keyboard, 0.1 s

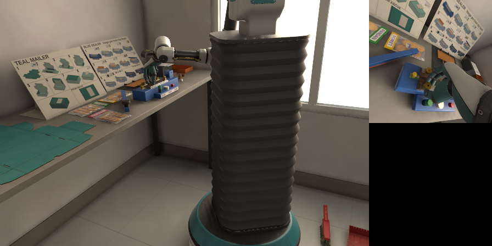R -195 411 1573, 1 100 0, -66 1 75, 16, tips 16 31 124, 23 63 125, 6 60 124, -10 40 66, -22 39 59. Base. Camera 1277, -2 38 92, 100 5 0

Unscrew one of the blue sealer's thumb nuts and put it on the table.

> q11 x16 thumb 0 2 -1 index 0 -2 -1 middle 0 -1 0
